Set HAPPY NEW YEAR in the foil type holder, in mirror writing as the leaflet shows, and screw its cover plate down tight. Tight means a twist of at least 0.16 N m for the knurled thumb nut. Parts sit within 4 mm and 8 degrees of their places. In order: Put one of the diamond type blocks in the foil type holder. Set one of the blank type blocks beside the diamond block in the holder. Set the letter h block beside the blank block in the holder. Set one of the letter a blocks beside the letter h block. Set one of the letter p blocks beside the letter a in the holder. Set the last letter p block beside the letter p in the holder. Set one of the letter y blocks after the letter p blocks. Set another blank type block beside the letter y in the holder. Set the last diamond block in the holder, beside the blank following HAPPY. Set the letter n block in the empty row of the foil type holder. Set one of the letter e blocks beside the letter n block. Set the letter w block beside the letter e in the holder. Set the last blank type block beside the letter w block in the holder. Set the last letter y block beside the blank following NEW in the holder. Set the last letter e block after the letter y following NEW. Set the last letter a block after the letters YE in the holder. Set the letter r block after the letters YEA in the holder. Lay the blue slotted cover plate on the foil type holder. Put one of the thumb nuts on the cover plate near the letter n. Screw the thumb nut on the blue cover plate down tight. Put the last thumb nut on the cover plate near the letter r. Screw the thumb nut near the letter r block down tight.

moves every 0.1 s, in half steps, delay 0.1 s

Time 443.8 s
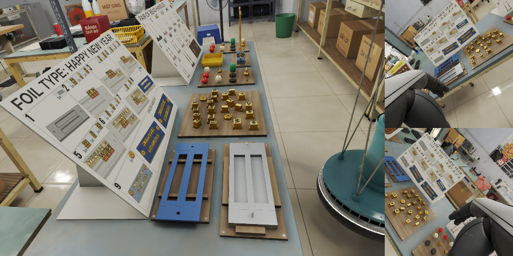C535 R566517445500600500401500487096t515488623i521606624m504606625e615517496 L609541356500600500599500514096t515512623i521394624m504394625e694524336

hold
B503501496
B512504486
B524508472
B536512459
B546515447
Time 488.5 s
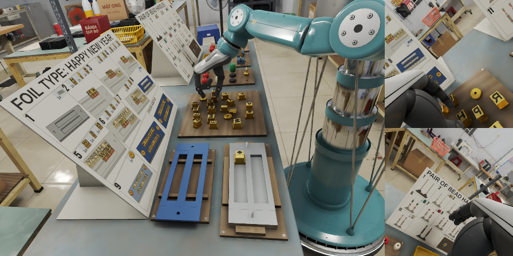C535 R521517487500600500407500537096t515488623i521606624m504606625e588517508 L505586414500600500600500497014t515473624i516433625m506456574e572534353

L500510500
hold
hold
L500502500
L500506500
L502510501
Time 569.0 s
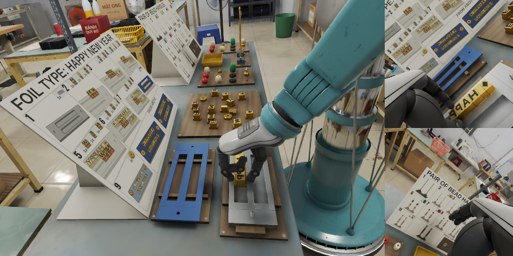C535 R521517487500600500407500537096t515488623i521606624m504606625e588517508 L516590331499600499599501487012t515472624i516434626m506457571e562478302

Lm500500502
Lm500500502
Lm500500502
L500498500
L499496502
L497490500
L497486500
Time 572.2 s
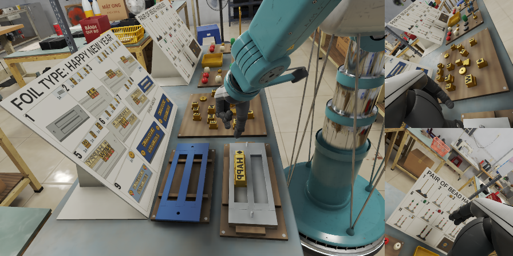C535 R521517487500600500407500537096t515488623i521606624m504606625e588517508 L516582363499600499539500408014t515473624i515433626m506457574e549476308

L503500532501532498500
L500500533500532497500
L499498534498534499500
L499498534500534500500
L499498534500532500500
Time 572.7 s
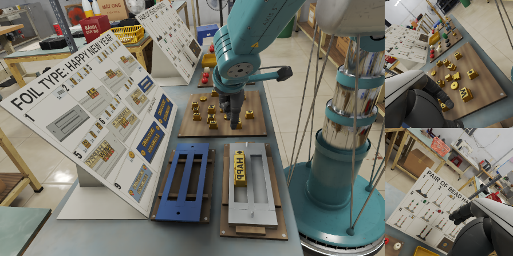C535 R521517487500600500407500537096t515488623i521606624m504606625e588517508 L516582371499600499512499401014t515473624i515433626m506457574e544478312

L501500536500532500500
L498502536500532500500
L500500537500532500500
L501498536500532500500
L501498536500532500500
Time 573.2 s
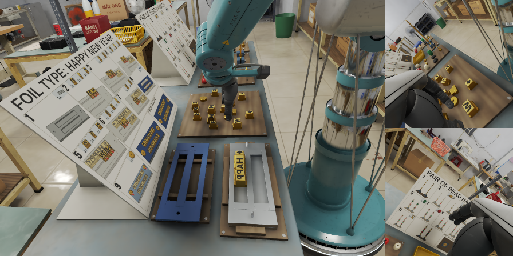C535 R521517487500600500407500537096t515488623i521606624m504606625e588517508 L516582382499600500479500402014t515473624i515433626m506457574e537481320

L501500536500532500500
L501502536498534499500
L502502534500534497500e470508540
L502500534501532498500
L501498536500532500500
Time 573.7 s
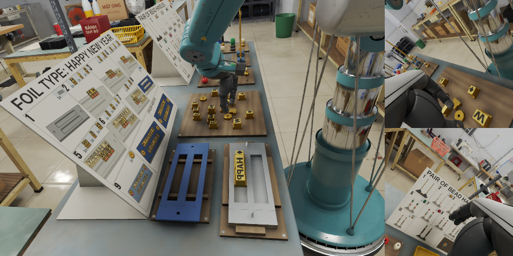C535 R521517487500600500407500537096t515488623i521606624m504606625e588518508 L516582391500600500451500413014t515473624i515433626m506457574e530484329

L501498536500532500500
L500500537500532500500
L498502536500532500500
L499502534500532500500
L499500534500532500500
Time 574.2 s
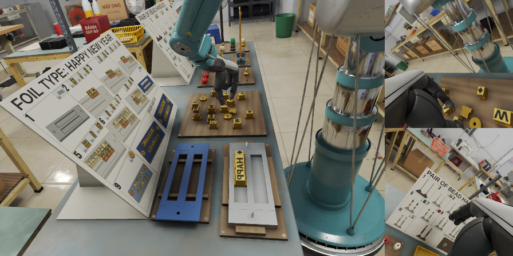C535 R521517487500600500407500537096t515488623i521606624m504606625e588518508 L516582400500600500429500429014t515473624i515433626m506457574e525487339

L499498534500534500500e480502553
L501498536500534500500
L502500534498532499500
L500500533498532499500
L499498534500532500500
